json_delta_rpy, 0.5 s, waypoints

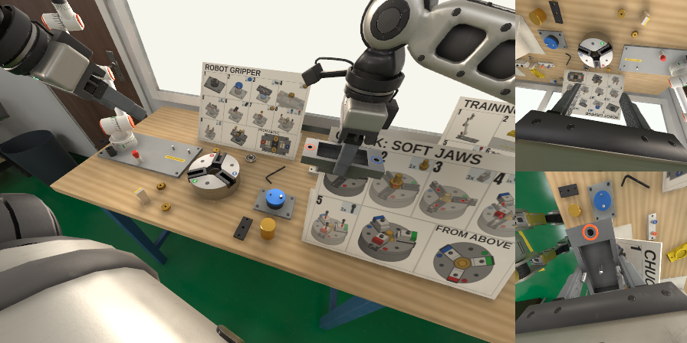R 428 31 258, 0 -1 -100, 98 18 0, 60. L 280 409 332, 56 0 -83, 0 100 0, 70. Base. Head 29 46. Camera 111 39 499, 61 34 -72, 48 -88 0

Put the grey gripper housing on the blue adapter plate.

{"right": {"position": {"x": -20.7, "y": 104.5, "z": -66.3}, "rotation": {"roll": 0.2, "pitch": -0.2, "yaw": 0.0}, "grip": 0.45}, "left": {"position": {"x": -0.3, "y": 0.1, "z": 0.0}}}
